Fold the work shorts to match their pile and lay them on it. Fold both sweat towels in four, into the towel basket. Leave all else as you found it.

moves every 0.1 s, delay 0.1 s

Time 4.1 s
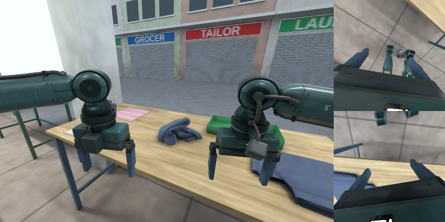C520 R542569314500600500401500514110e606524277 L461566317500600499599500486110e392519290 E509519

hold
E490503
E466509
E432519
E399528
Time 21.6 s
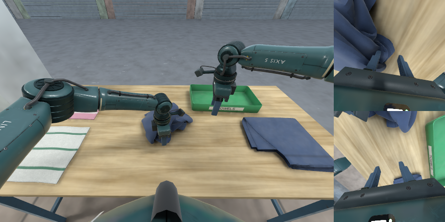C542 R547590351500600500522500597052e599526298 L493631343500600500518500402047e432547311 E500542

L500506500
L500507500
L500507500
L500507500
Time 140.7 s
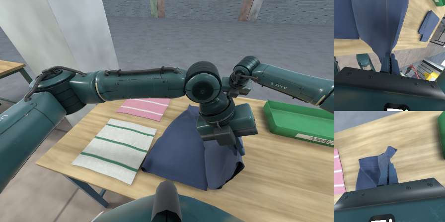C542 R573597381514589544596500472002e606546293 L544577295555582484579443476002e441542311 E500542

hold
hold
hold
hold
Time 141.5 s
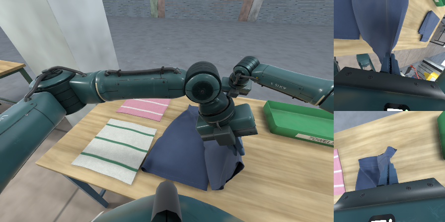C542 R574598381514589544596499471002e606546293 L544577295554582484579443476002e441542311 E500542

hold
hold
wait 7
R496499502501500500500 L494498501
R490498504502499499500 L487497503
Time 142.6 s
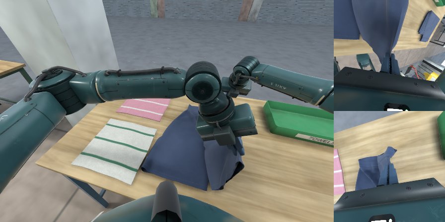C542 R574598381514589544596499471002e606546293 L544577295554582484579443476002e441542311 E500542

R484498505503498498500 L478499506499500499500
R481499506503498498500 L474502508
R482503507502499498500 L474507509499499499500
R483508506501499497500 L476513508499499500500
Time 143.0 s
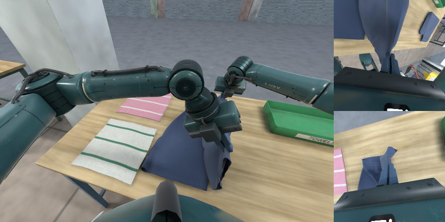C542 R568597383514587547596499473002e603546296 L536577298555582484578442476002e432544311 E500542

R485512506501499497500e486501510 L477519507
R486513505501499497500 L478522507499500500500
R486512506501500497500 L478523508e476512492
R486513506501500497500 L478523508499499500500
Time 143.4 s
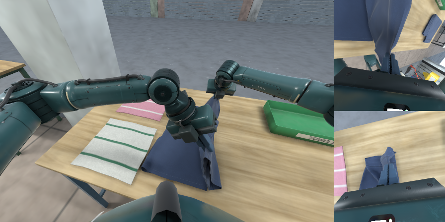C542 R561600385517586549597495475002e597546300 L526583301556581483578442477002e422549308 E500542

R485514505502499497500 L478523507
R485515505502499497500 L478524507
R486513505501500497500 L479522508
R486514505501500497500 L478523508499499499500
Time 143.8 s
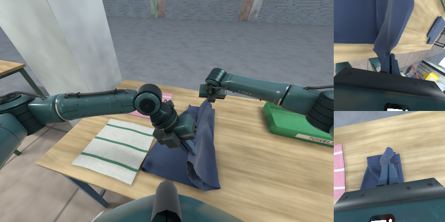C542 R555607388520584550597491475002e591549303 L517594304556581483578442479002e412555304 E500542

R486514505 L478523508
R485514506501499497500 L478523507
R484514506501499497500 L479523508
R484514505501499497500 L478523508500499500500
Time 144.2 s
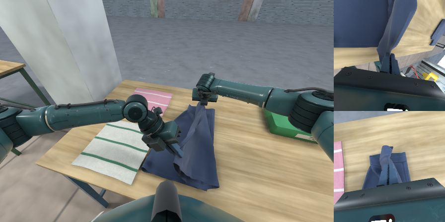C542 R549613390523583551596488475002e583552306 L508604307557581483578441480002e404560299 E500542

R485514505501500497500 L478523508
R485514505501500496500 L478523508499499499500
R484515506501499496500 L479524508e486506488
R484514506501499497500 L479523507
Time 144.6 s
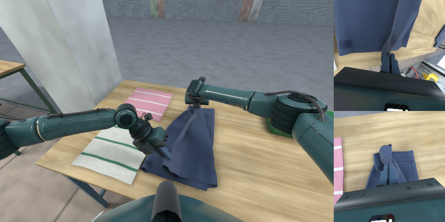C542 R542619392527581552596484476002e574556308 L499613310557580483578440481002e397564293 E500542

R484514506501499497500 L479523507
R484515505501500497500 L478523507499500499500
R484515505501500497500 L478523508
R485514506501499497500 L479522508
